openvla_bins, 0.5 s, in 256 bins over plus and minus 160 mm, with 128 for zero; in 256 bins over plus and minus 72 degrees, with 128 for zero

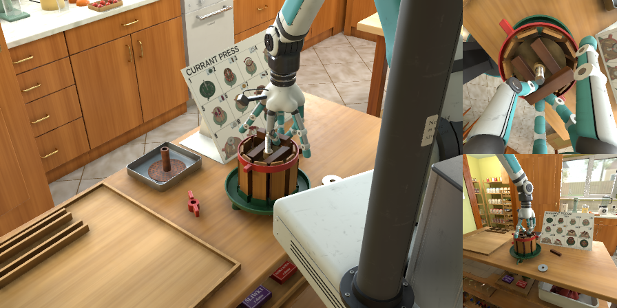R 124 -44 1235, 3 83 56, 61 -46 65, 16, tips 0 -19 147, 97 -31 142, 8 12 146, -9 12 146, -90 -29 145. Base. Camera 847, -3 -83 -56

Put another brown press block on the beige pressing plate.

130 138 134 127 128 129 2 128 128 128 128 128 128 128 128 128 128 128 128 128 128 128 128 128 128
